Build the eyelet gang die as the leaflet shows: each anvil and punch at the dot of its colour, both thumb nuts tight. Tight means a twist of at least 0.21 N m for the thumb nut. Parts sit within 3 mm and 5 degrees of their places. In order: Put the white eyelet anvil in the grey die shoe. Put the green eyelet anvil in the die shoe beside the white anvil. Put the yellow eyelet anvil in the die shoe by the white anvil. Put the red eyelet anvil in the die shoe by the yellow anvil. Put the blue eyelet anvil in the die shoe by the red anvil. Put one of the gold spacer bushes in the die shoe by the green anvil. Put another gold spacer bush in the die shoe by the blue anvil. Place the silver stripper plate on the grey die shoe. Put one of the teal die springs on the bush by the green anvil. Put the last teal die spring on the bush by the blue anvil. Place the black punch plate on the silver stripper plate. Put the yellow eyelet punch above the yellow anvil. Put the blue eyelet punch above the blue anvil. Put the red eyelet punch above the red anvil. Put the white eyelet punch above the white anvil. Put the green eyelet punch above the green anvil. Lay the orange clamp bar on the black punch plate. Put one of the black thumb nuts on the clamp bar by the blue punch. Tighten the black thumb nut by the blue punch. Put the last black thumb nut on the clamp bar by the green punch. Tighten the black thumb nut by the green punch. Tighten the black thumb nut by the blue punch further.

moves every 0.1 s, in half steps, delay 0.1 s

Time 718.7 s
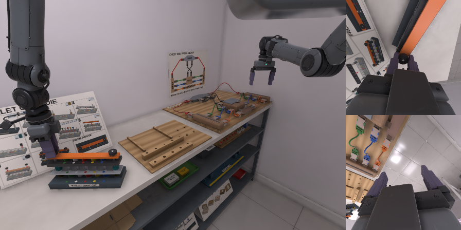C524 R623561491500600499600500493094e625521401 L387593376499600501519501402027e420454371

L502500500500602500500
L502500500500602500500
L502500500500602500500
L502500500500604500500
L502500498500604500500
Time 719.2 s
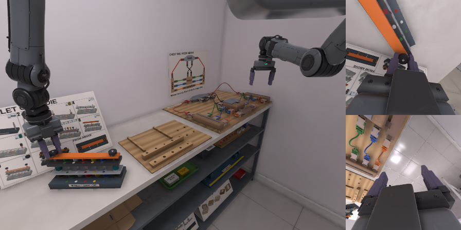C524 R623561491500600499600500493094e625521401 L387593376500600501429501429027e420454371

L500500498500602500500
L500500498500602500500
L500500498500602500500
L500500498500602500500
L500500498500604500500
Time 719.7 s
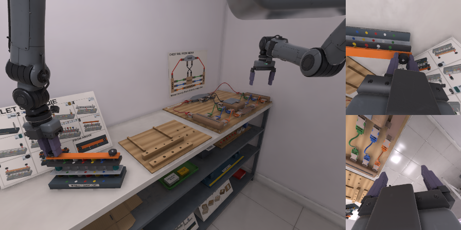C524 R623561491500600499600500493094e625521401 L388593376501600501402501519027e420454371

L500500498500604500500
L500500498500598500500
L500500498500576500500
L500500498500550500500
L500500500500526500500
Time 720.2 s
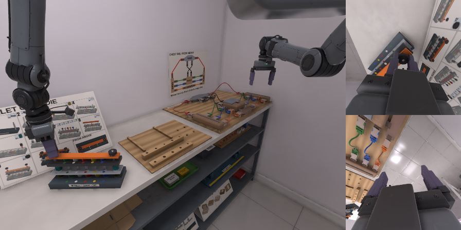C524 R623561491500600499600500493094e625521401 L388593376501600500448500586027e420454371

hold
hold
L500500500500500500515
L500500500500500500512
hold
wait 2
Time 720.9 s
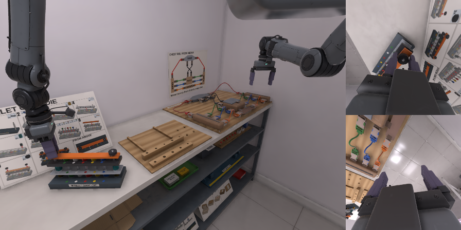C524 R623561491500600499600500493094e625521401 L388593376501600500455500589039e420454371

hold
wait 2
L500498500500456500500
L498498500500412500500
L498500500500396500500
L500500498498396500500
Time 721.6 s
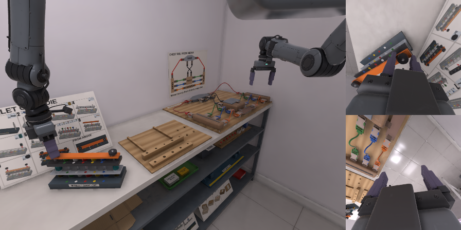C524 R623561491500600499600500493094e625521401 L387593376501600500422500563039e420454371

L500500498498396500500
L500500500500394500500
L500500500500394500500
L500500500500396500500
L500500500500396502500
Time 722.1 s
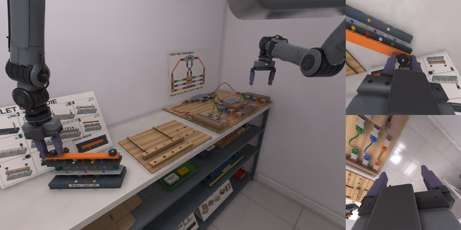C524 R623561491500600499600500493094e625521401 L387593376501600500405501468039e420454371

L500500500500396502500
L500500500500396500500
L500500500500396500500
L502500500500396500500
L502500500500396500500
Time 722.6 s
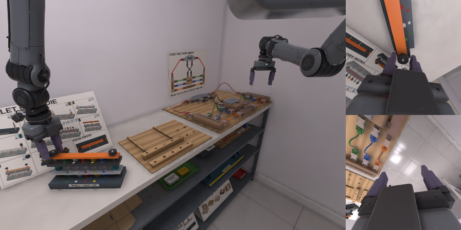C524 R623561491500600499600500493094e625521401 L387593376500600501475500403039e420454371

L500500500500394500500
L500500500500394500500
L500500500500396500500
L500500500500396500500
L500500500500396500500
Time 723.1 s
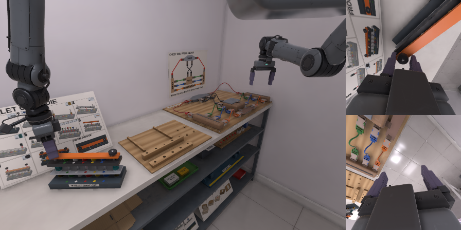C524 R623561491500600499600500493094e625521401 L387593376499600500568501426039e420453370

L500500500500394500500
L500500500500394500500
L500500502500396500500
L500500500500396500500
L500500500500396500500
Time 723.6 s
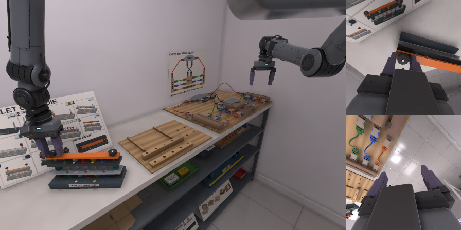C524 R623561491500600499600500493094e625521401 L387593376499600500599501517039e420453370

L500500500500396500500
L500500500500400500500
L500500500500422500500
L500500500500448500500
L500500500500474500500
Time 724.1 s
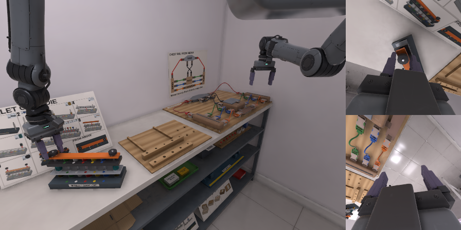C524 R623561491500600499600500493094e625521401 L387593376500600499552501586039e420454370

hold
hold
L500500500502500500493
hold
hold
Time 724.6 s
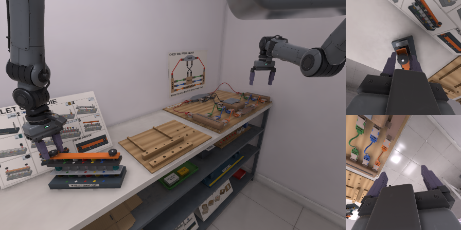C524 R623561491500600499600500493094e625521401 L387593376500600500545500589039e420454370

L500500500498500500504
hold
L500500500500500500493
hold
hold
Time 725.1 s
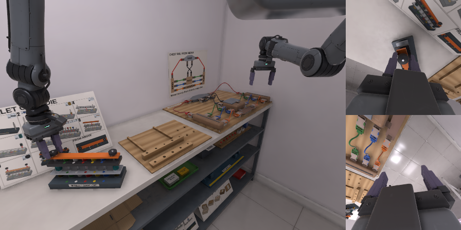C524 R623561491500600499600500493094e625521401 L387593376500600499545501589033e420454370

L500500500500500500493
hold
L500500500500500500493
L500500500500500500504
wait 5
L500500500500542500500
L500500500500584500500
L500500500500598500500
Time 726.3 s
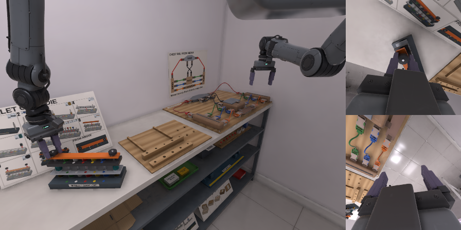C524 R623561491500600499600500493094e625521401 L387593376500600499564501577028e420454370

L500500500500600500500
L500500500500600500500
L500500500500598500500
L500500500500598500500
L500500500500600500500
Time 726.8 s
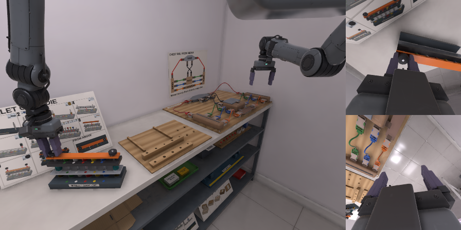C524 R623561491500600499600500493094e625521401 L387593376499600500600501494028e420454370

L500500500500600500500
L500500500500600500500
L500500502500600500500
L500500502500598500500
L500500502500598500500
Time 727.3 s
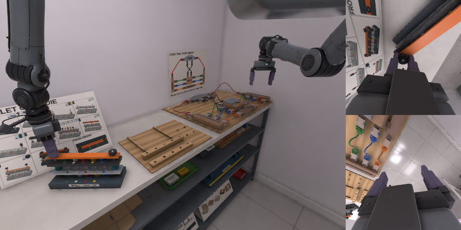C524 R623561491500600499600500493094e625521401 L387593376499600500554501416028e420454370

L500500500500596500500
L500500500500574500500
L500500500500548500500
L500500500500526500500
hold
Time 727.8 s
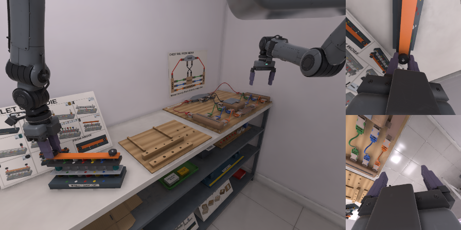C524 R623561491500600499600500493094e625521401 L387593376500600501489501401028e420454371

hold
L500500500500538500500
L500500500500570500500
L500500500500550500500
L500500500500518500500
